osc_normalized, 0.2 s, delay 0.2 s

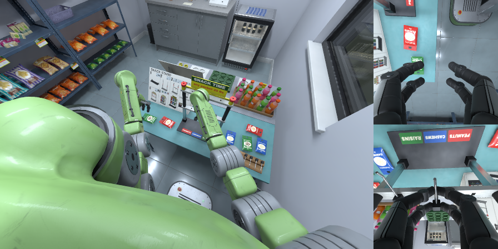R 600 132 238, 40 -3 -92, 3 100 -2, 0, tips 18 -6 143, 18 5 142, -18 14 146, -18 -12 146. L 405 463 288, 0 0 -100, -100 0 0, 45, tips 18 31 146, 18 -30 146, -18 -30 146, -18 30 146. Base. Camera 96 30 917, 47 20 -86, 40 -92 0

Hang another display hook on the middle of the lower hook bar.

[-0.003, 0.000, -0.018, 0.000, 0.000, 0.000, 1.00, 0.000, 0.000, 0.000, 0.000, 0.000, 0.000, 0.000, 0.000, 0.000, 0.000, 0.000, 0.000, 0.000, 0.000, 0.000, 0.000, 0.000, 0.000, 0.28, 0.000, 0.000, 0.000, 0.000, 0.000, 0.000, 0.000, 0.000, 0.000, 0.000, 0.000, 0.000, 0.000, 0.000, 0.000]
